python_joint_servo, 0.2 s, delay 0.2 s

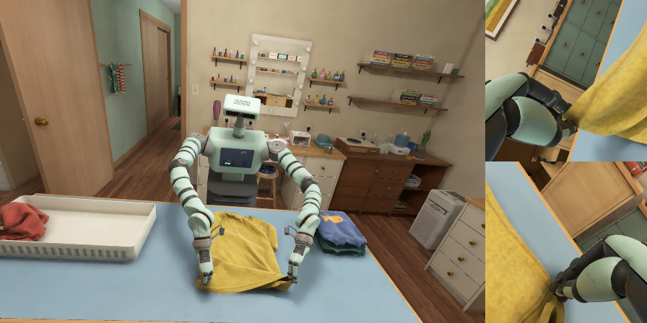R joints 99 32 -93 45 96 -46 44, 760 -116 830, 4 0 -100, 98 20 4, 0, tips 11 41 104, 18 39 104, 4 38 105. L joints 79 43 -52 58 78 -41 1, 777 179 868, 38 0 -93, -76 57 -31, 0, tips 11 -42 102, 19 -47 105, 3 -43 104. Torso joints 162. Base. Camera 1271 -109 1514, -91 12 -41, 8 99 11
right.servo_j([1.729, 0.567, -1.630, 0.790, 1.674, -0.801, 0.763])
right.gripper.move(0.000)
right.move_thumb(0.011, 0.041, 0.104)
right.move_index(0.018, 0.039, 0.104)
right.move_middle(0.004, 0.038, 0.105)
left.servo_j([1.372, 0.749, -0.911, 1.012, 1.360, -0.708, 0.016])
left.gripper.move(0.000)
left.move_thumb(0.011, -0.042, 0.102)
left.move_index(0.019, -0.047, 0.105)
left.move_middle(0.003, -0.043, 0.104)
torso.move(0.162)
base.move(0.000, 0.000, 0.000)

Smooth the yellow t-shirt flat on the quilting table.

right.servo_j([1.741, 0.686, -1.601, 0.959, 1.606, -0.710, 0.654])
right.move_thumb(0.016, 0.066, 0.091)
right.move_index(0.015, 0.023, 0.096)
right.move_middle(0.004, 0.029, 0.100)
left.servo_j([1.372, 0.749, -0.911, 1.012, 1.360, -0.707, 0.016])
left.move_thumb(0.013, -0.045, 0.100)
left.move_index(0.017, -0.039, 0.103)
left.move_middle(0.003, -0.043, 0.103)
